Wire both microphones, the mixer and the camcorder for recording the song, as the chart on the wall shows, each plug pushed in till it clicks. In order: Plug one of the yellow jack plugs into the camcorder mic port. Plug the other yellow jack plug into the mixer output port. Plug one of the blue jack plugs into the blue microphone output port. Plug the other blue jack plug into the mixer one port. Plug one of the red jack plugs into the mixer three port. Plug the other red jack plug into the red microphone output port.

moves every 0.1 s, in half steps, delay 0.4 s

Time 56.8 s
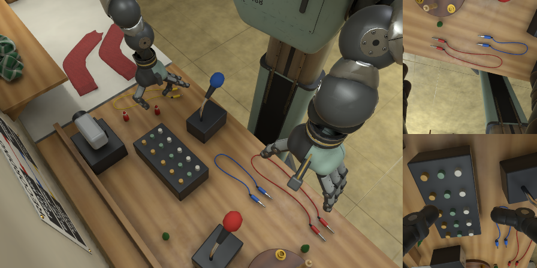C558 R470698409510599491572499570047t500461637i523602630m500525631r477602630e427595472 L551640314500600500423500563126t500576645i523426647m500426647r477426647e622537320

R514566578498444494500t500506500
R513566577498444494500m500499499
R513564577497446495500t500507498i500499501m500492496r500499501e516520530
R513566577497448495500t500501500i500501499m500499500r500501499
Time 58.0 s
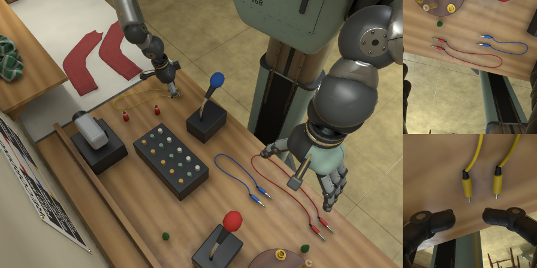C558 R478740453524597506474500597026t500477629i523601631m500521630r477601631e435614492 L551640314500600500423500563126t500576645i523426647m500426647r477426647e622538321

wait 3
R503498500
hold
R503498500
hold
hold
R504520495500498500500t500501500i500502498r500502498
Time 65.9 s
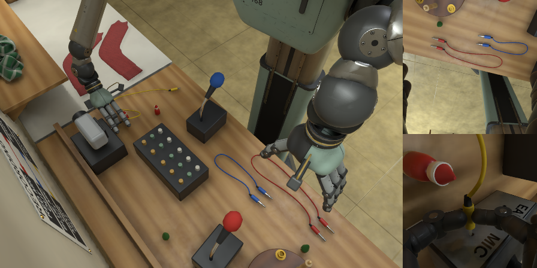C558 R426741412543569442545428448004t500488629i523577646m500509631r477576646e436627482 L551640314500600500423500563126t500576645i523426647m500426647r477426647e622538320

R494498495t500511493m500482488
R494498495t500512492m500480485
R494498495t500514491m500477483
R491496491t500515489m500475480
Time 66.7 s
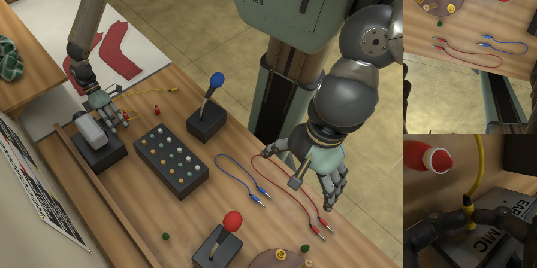C558 R424741410543569442545428448003t500488629i523577645m500509631r477578645e435628480 L551640314500600500423500563126t500576645i523426647m500426647r477426647e621538320

R489496491
R489496491
R486496490
hold
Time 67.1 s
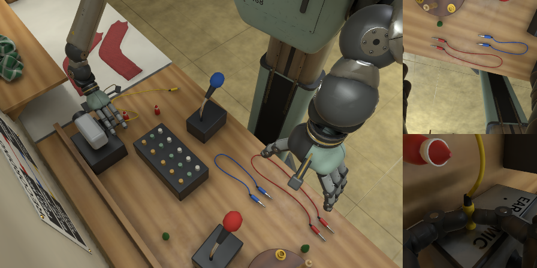C558 R423741409543569442545428447003t500489629i523577645m500509631r477578645e435628479 L551640314500600500423500563126t500576645i523426647m500426647r477426647e621538320

R489496491
hold
hold
R495496496
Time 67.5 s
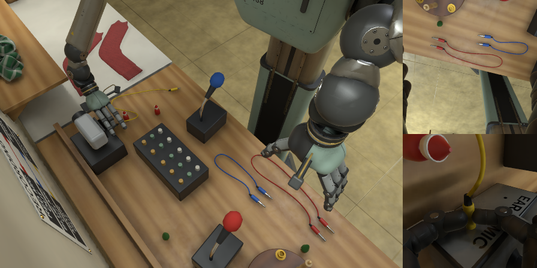C558 R423741409544569443545428447003t500489629i523577645m500509631r477578645e435629478 L552640314500600500423500563126t500576645i523426647m500426647r477426647e621538320

R500494500
R504496502500500500500
R505496504t500513491m500478484
Rt500505497m500492495
R503496500t500499500m500499500
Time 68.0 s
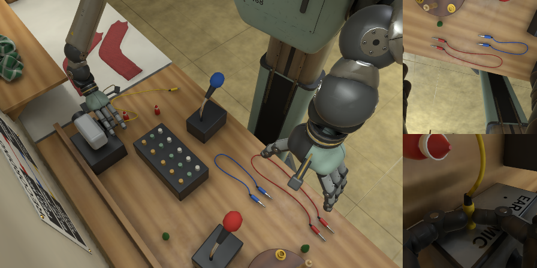C558 R423741409543569442545428447003t500489629i523577645m500509631r477578645e435628479 L551640314500600500423500563126t500576645i523426647m500426647r477426647e621538320

Rm500501500
R502498499t500499500
Rt500499500m500501500
Rt500497500m500503500
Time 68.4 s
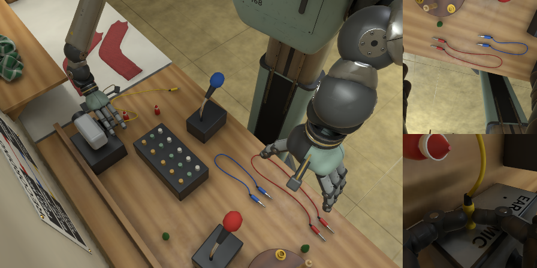C558 R423741409543569443545428447004t500488629i523577645m500510631r477578645e435628479 L551640314500600500423500563126t500576645i523426647m500426647r477426647e622538320

Rt500492500i500508496m500507499r500508496
Rt500489500i500514492m500512499r500514493
Rt500492500i500514492m500509499r500514492
R503498500i500513491m500505500r500513491
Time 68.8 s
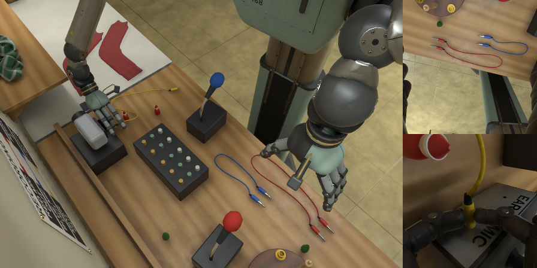C558 R422741409543569442545428447007t500487629i523577645m500511631r477578645e435628479 L551640314500600500423500563126t500576645i523426647m500426647r477426647e622538320

Ri500510493r500512491
Ri500508494
Rr500507495 L504498499
Ri500504497 L507498495498496501500
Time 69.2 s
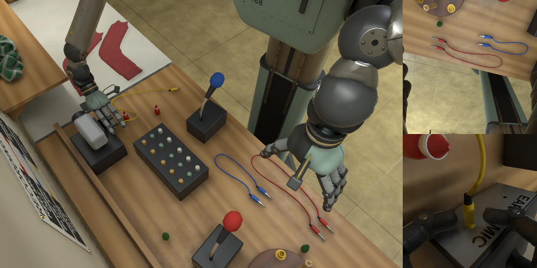C558 R423741409543569442545428447026t500478629i523591637m500521630r477592637e435628479 L551640314500600500423500563126t500576645i523426647m500426647r477426647e622538320

L512496489500490503500
Ri500503498 L517494483501488504500
L521490478499484506500e525500507
L526490474497478507500e530498511
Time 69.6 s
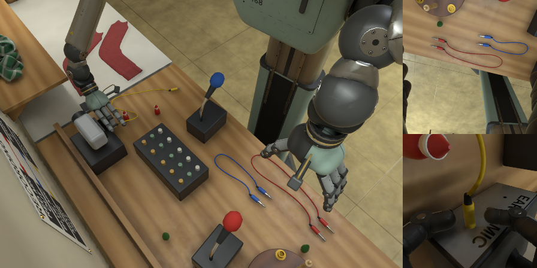C558 R422741409543569442545428447027t500477629i523599632m500521631r477602629e435628479 L551640313500600499422500562126t500576645i523426647m500426647r477426647e622538320

L529488472499474508500e539506509
L533490467500472510500e546512509
L536490464500468510500e549516510
L539492465501464512500e553520512
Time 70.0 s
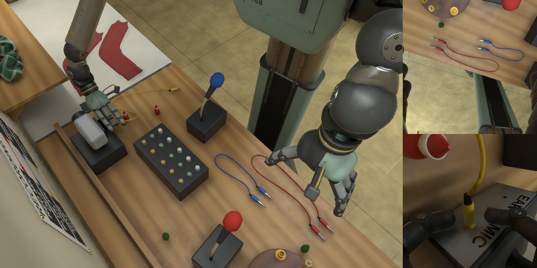C558 R423741409543569442545428447027t500477629i523602629m500521631r477602629e435628478 L555638309496600499415497552126t500576645i523426647m500426647r477426647e629538322

L541496468502464513500e556526514
L542498470503462515500e561532513
L542502473507458517500e561540510
L539508475510458517500e559546510
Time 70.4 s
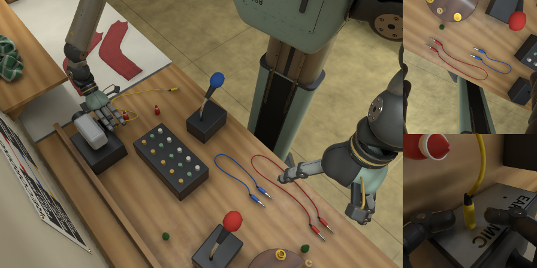C558 R423741409543569442545428447027t500477629i523602629m500521631r477602629e435628478 L562636301488599497405489530126t500576645i523426647m500426647r477426647e641542324

L535516480512460516500e555554508
L528522485516460518500e553562506
L519526492517460520500e548568505
L508532497520462520500e540574501
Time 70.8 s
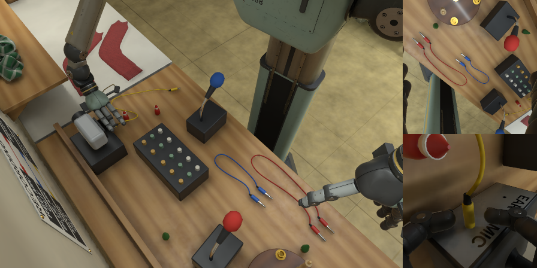C558 R423741409543569442545428447027t500477629i523602629m500521631r477602629e435628478 L570637295476597497403476499126t500576645i523426647m500426647r477426647e655551327

L496536505521466519500e531580492
L484538512523470518500e521584488
L470542516527474517500e510586483
L456542524529478516500e500590476
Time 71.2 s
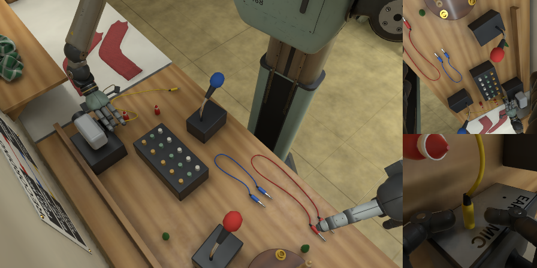C558 R423741409543569442545428447027t500477629i523602629m500521631r477602629e435628478 L574643292462593501413465466126t500576645i523426647m500426647r477426647e666567329

L443538533528480515500e486592470
L433534538526486513500e474584467
L425532543527490510500e463580462
L420526550527492507500e450572457
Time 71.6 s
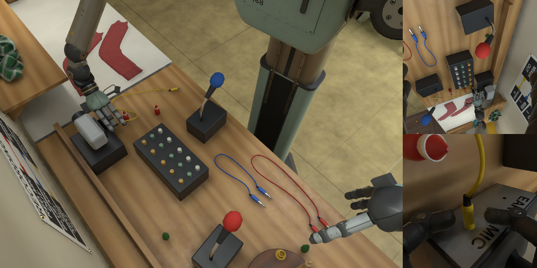C558 R423741409543569443545428447027t500477629i523602629m500521631r477602630e435628478 L566652296449585510427463442126t500576645i523426647m500426647r477426647e669586325

L415518553525498504500e440558454
L415516560523500501500e430550454
L418510564518502497500e424538456
L424510566515506494500e420524456
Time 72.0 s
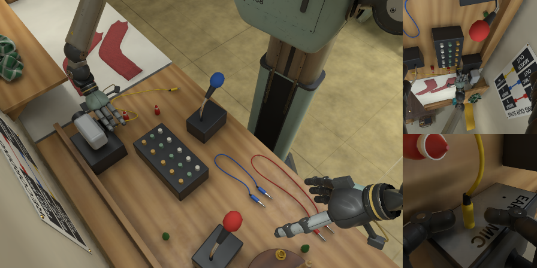C558 R423741409543569443545428447027t500477629i523602629m500521631r477602630e435628478 L550658305441578522436472429126t500576645i523426647m500426647r477426647e662603317

L427508567511508492500e414514456
L437504563507506490500e416502462
L444504562506508488500e414492466
L455506557502508486500e415482470
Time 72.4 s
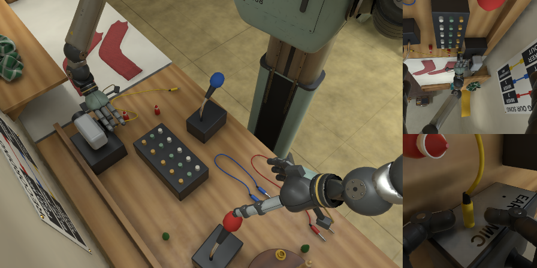C558 R423741409543569443545428447027t500477629i523602629m500521631r477602630e435628478 L531662319443574535434484427126t500576645i523426647m500426647r477426647e645611307

L464508550497506485500e418476475
L471508545494506485500e420468478
L477510536494506485500e427464483
L482510530491504484500e431462490
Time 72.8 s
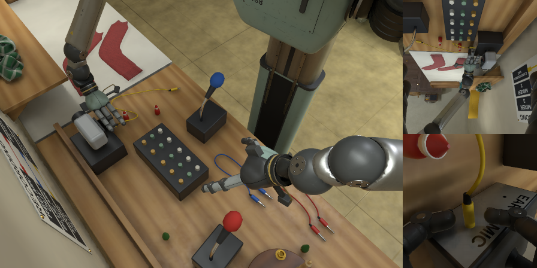C558 R422741409543569442545428447027t500477629i523602629m500521631r477602630e435628478 L518663332453578542429494430126t500576645i523426647m500426647r477426647e627610300

L489510523490504485500e437460494
L493510515488502487500e442460495
L497510510486500488500e448462500
L499506506487500489500e455462503
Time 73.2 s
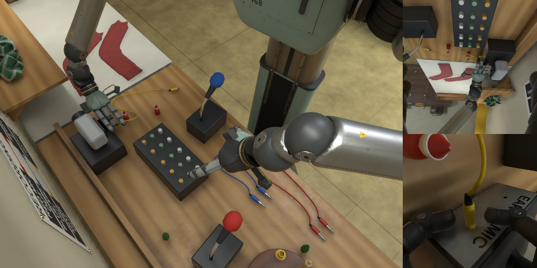C558 R422741409543569442545428447027t500477629i523602629m500521631r477602630e435628479 L512666340464585539426499433126t500576645i523426647m500426647r477426647e611602296

L501506502489500491500e462466502
L503506498489500491500e466470504
Re498498497 L502504496490500493500e471474504
L503504498494500495500e476482505
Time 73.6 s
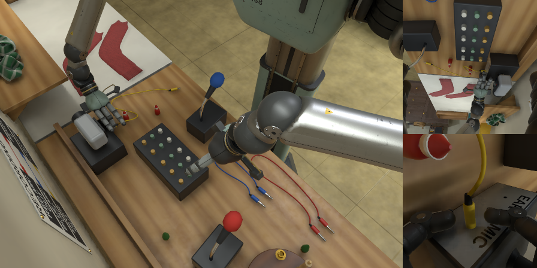C558 R422741409543569442545428447027t500477629i523602629m500521631r477602630e435628479 L511669342473591531425500434126t500576645i523426647m500426647r477426647e600593296

L503500498495500496500e484484502
Le490492503
hold
hold
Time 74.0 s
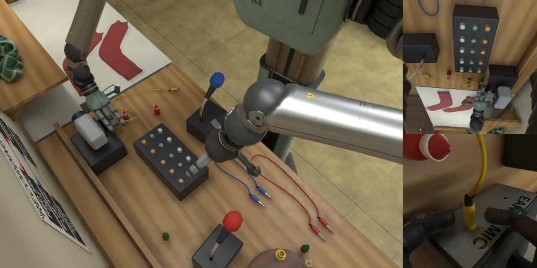C558 R422741409543569442545428447027t500477629i523602629m500521631r477602630e435627478 L511670342479595525425500434126t500576645i523426647m500426647r477426647e594588296

hold
hold
hold
hold
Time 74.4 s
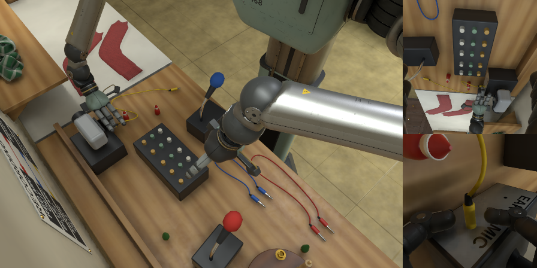C558 R422741409543569442545428447027t500477629i523602629m500521631r477602630e435628479 L511670341480595523425500434126t500576645i523426647m500426647r477426647e593587297

L506498501
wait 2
L504498499
Lt500502499i500498499m500498499r500498499
Lt500510494i500490495m500490495r500490495
Lt500519487i500480489m500480489r500480489
Lt500524482i500475484m500475484r500475484
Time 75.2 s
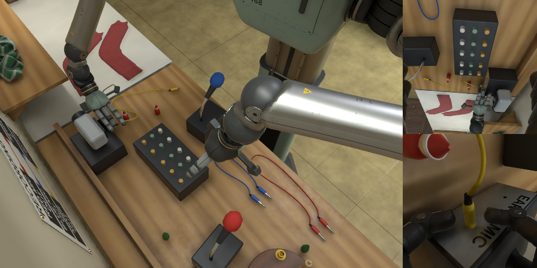C558 R422741409543569442545428447027t500477629i523602629m500521631r477602630e435628478 L511670341480595523425500434126t500576645i523426647m500426647r477426647e593587297

Lt500520484i500480486m500480486r500480486
hold
hold
hold
L501500502t500500499
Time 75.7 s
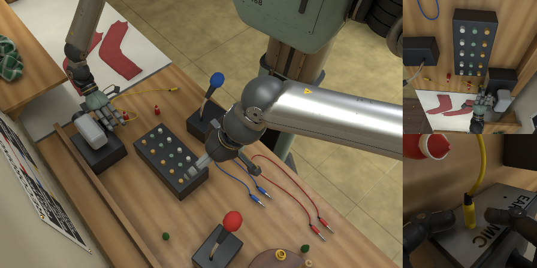C558 R422741409543569442545428447027t500477629i523602629m500521631r477602630e435628478 L511670341480595523425500434126t500593634i523406635m500406635r477406635e594586297

L493512510t500496504i500504502m500504502r500504502
L482526520i500508505m500508505r500508505
L472546533t500496504i500505503m500505503r500505503
L461564542t500495504i500506503m500506503r500506503
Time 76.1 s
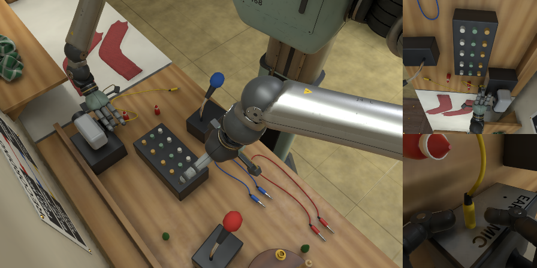C558 R422741409543569442545428447027t500477629i523602629m500521631r477602630e435628478 L511670341480595523425500434126t500602626i523398629m500398629r477398629e593587297

L453572548498498501500t500494505i500505503m500505503r500505503
L451574552t500498502i500501501m500501501r500501501
L450574553t500489507i500505503m500505503r500505503
L451572552t500498501i500501501m500501501r500501501e425544536
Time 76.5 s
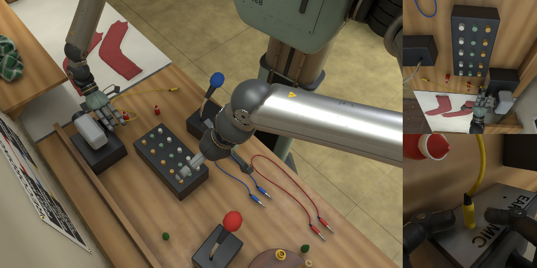C558 R422741409543569442545428447027t500477629i523602629m500521631r477602630e435628478 L506678347480595523425500434126t500598629i523404633m500404633r477404633e583593298

L451572552t500494503i500502501m500502501r500502501
L454574550t500502499
L463568541
L470558534
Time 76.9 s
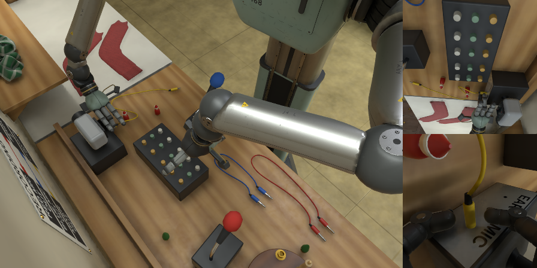C558 R422741409543569442545428447027t500477629i523602629m500521631r477602630e435627478 L494695358480595523425500433126t500592634i523409635m500409635r477409635e566603305

L480546524
L490536514
L496518505
hold
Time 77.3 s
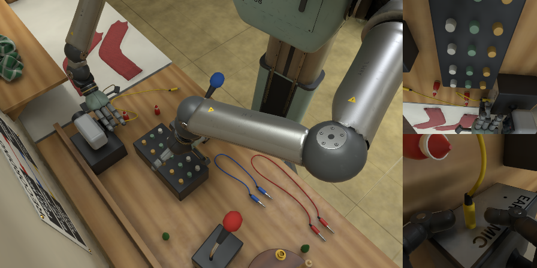C558 R422741409543569442545428447027t500477629i523602629m500521631r477602630e435627478 L484711368480595523425500433126t500592634i523409636m500409636r477409636e555614313

hold
hold
hold
R501480512 L498516504i500502501m500502501r500502501
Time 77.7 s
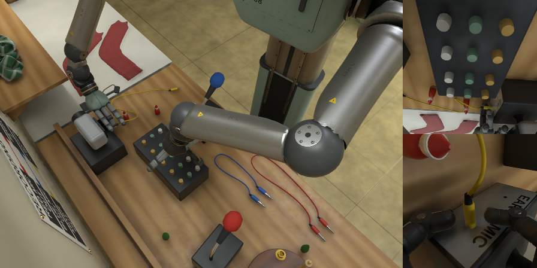C558 R422741409543569442545428447027t500477629i523602629m500521631r477602630e435627478 L481718371479595523425500433126t500592634i523409636m500409636r477409636e553617316

R498458521 L494536509t500499501
R500444524 L494544512t500490506i500506503m500506503r500506503
R508440521501496502500 L494542512500500500500t500498502i500502502m500502502r500502502
R517444524502482506500 L494542512t500497503i500503503m500503503r500503503
R527454527503468510500 L493542510t500498502i500502502m500502502r500502502
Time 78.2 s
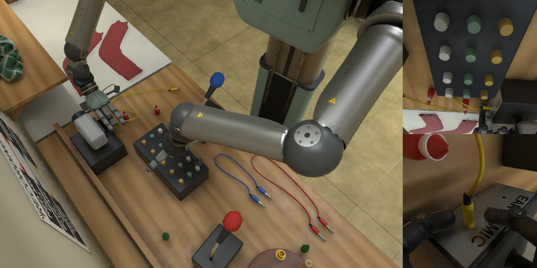C558 R422738411543569442545428447027t500477629i523602629m500521631r477602630e435624482 L480720371479595523426500433126t500592634i523410636m500410636r477410636e552620318

R530466528504460512500 L493538507t500495503
R533474528505454511500 L495528506t500483508i500509504m500509504r500509504
R535482529504452512500 L498514504t500497502i500503502m500503502r500503502
R537488528500450514500 Lt500498502i500503503m500503503r500503503
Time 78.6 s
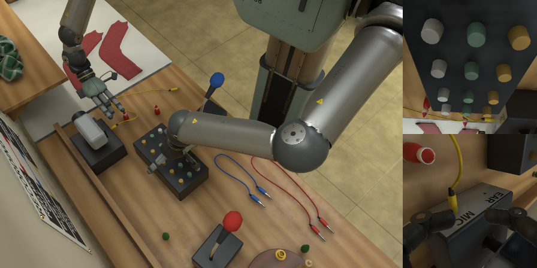C558 R424727416546571447552430451027t500477629i523602629m500521631r477602630e434614488 L478730374480595523425500433126t500589637i523413639m500413639r477413639e549626323

R539494531499448516500 Lt500501500i500501501m500501501r500501501
R542496531499446516500 Lt500498502i500504503m500504503r500504503
R540500533496446515500 Lt500496502i500506503m500506503r500506503
R539502534493448515500 L503500500t500498501i500499500
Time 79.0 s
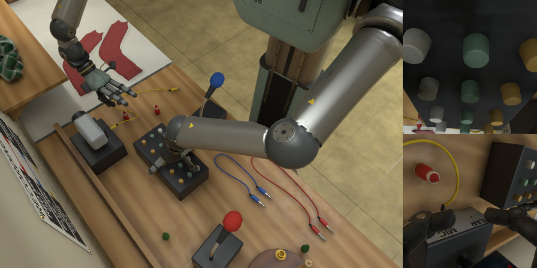C558 R431722423553577465573437471027t500477629i523602629m500521631r477602630e432610486 L477736375480595523426500433126t500580642i523419642m500419642r477419642e548629325

R540502535492446516500 L503500500t500501500i500499500m500505503r500505503
R542504534492446516500 Lm500499500r500504502
R544506535490446514500 L498498494i500501500m500499500r500504502
R546506534489444515500 L492498489t500499500r500505501
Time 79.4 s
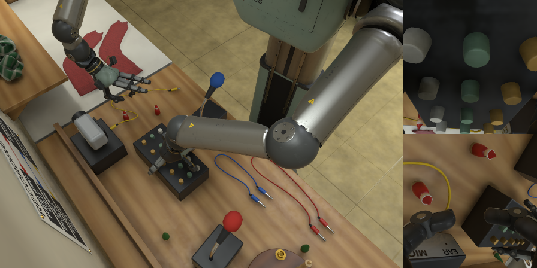C558 R439722430553583485585447506027t500477629i523602629m500521631r477602630e432608486 L477735375479595523426500433126t500581642i523420643m500422644r477422644e548629325

R546506536488444514500 L487498482t500488505i500508503m500508503r500504501
R544508535488444514500 L483496476t500475508i500515506m500515505r500512504
R546510536488444514500 L478496469t500464510i500523509m500523508r500520507
R546512536487444512500 L474498467t500465507i500524509m500524508r500523507
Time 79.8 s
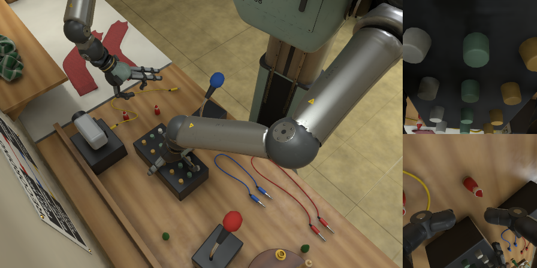C558 R448724438546589500579459545027t500477629i523602629m500521631r477602630e433607489 L477735374480595523425500433126t500583641i523417642m500420644r477425646e548628325

R546516536484440509500 L476498470500498500500t500470506i500524509m500524508r500525507
R546520536484440509500 L479500471t500477505i500517507m500517506r500516505
R547524535482440506500 L481500474t500494502i500505503m500505503r500506502
R550528538480436502500 Lt500501500i500499500m500499500r500499500
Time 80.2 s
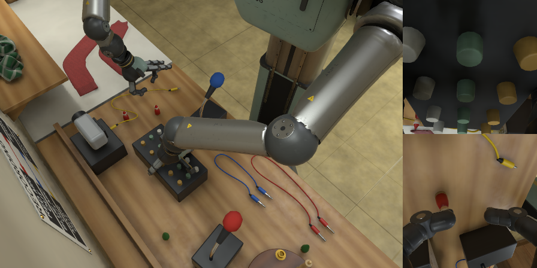C558 R458726447535593508556472578027t500477629i523602629m500521631r477602630e435606494 L474735372480595523425500434126t500571646i523419642m500422644r477424645e547628327

R545532539480436500500 Lt500502499
R538534537482440498500 Lt500502499i500502500m500502500r500501500
R527536525486456498500 Lt500502499i500503501m500503501r500502501
R519534516492472499500e502520499 Lt500504498i500501500m500501500r500501500
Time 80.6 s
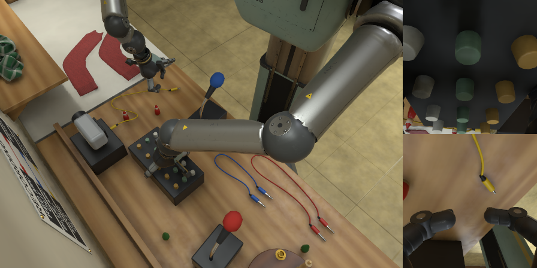C558 R467731455526596509514487598027t500477629i523602629m500521631r477602630e437607498 L472735369480595522425500433126t500570646i523416641m500419643r477422644e546628327

R508518504496488501500 L497498490t500511495i500497497m500497497r500495496e494494499
R504504502 Lt500513493i500496496m500496496r500493494
Lt500513493i500496496m500496496r500494494
R503500500500500500500 Lt500510495r500495496
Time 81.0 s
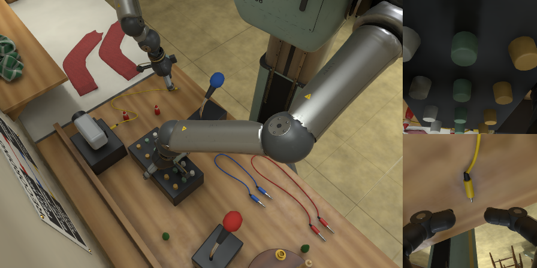C558 R475739461524597508475498597027t500477629i523602629m500521631r477602630e438611498 L471735369480595522426500433126t500572645i523413639m500416641r477418643e546628327

R503502500t500502500m500498500 L502498499r500499499
R502516499t500502499m500497499 L498498497t500504498i500498499m500500501r500501501
R500532497t500507497i500496503m500489495r500498502 L494498492m500501502
R499536498t500502500i500501500m500498500r500500499 L490498490t500501499
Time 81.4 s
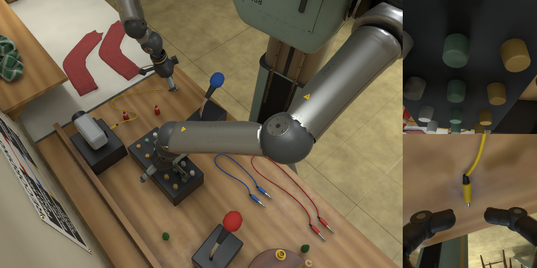C558 R475741462523597507472500596027t500477629i523602629m500521631r477602630e438611499 L471735368480595522426500433126t500584639i523409635m500411637r477412637e545627327

R499532498t500505498i500498501m500493497r500499501 L488498487m500503502r500501501
R500524497t500499502i500503498m500504503r500502498 L485498486i500502501m500505503r500502502
R502518499t500499501m500501502 L486496483t500504497i500498499m500503501r500499499
R502510499t500502501m500498502 L497486490t500507494i500495497m500499499r500496497
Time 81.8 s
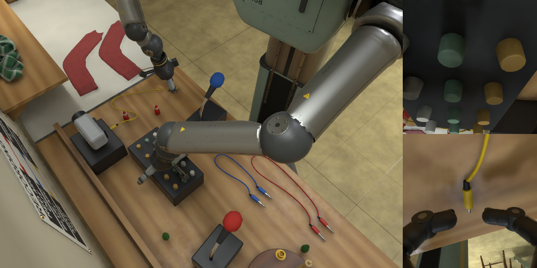C558 R475746461523597507472500596018t500480628i523600631m500516628r477602630e437615495 L470735367480595523426500433126t500589637i523407634m500409636r477411636e544627328

R502502499t500505500r500502498 L511470492i500494497r500495497
Rm500495500 L520448490i500495497m500499499r500496497
Rt500504501m500495501 L522428489i500499500r500498499
Rt500503501 L512416486i500503502m500499499
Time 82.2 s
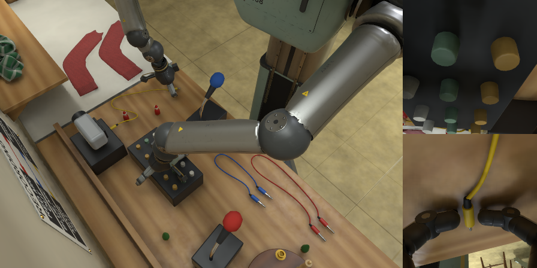C558 R475751461523597507472499596018t500481628i523604628m500516630r477601631e436618492 L469735366480595523426500433126t500590635i523404633m500407634r477408635e544626328

Rt500503501m500500501 L501412484i500505502
Rt500504497i500497503m500491494r500501499 L494426485i500505502r500501500
Rt500510492i500494505m500481486r500498501 L491444487
Rt500515488i500492507m500474478r500495504 L495470493
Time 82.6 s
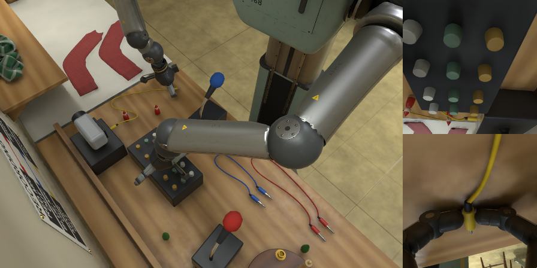C558 R475751461523597508472499596008t500486628i523604628m500511630r477600631e436617492 L472723363479595522426500433126t500596631i523399630m500406634r477404633e549618319

Rm500476481r500494505 L500490497
Rt500516490i500494505m500475481r500495504 Li500498499
Ri500493506r500497502
Rm500475481r500497502
